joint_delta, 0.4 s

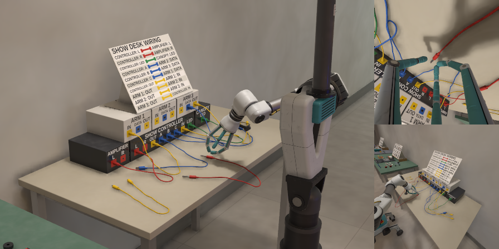R joints 57 71 -81 135 35 -67 -33, 544 -270 46, 52 4 -85, -25 96 -11, 20, tips 0 -36 200, 6 3 199, -6 3 200. Torso joints 352. Base. Camera -568 1484 940, 54 -76 -35, -81 -58 1

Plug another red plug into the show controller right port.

R488479469472448506559499t500501500i500500500m500500500 B500500500
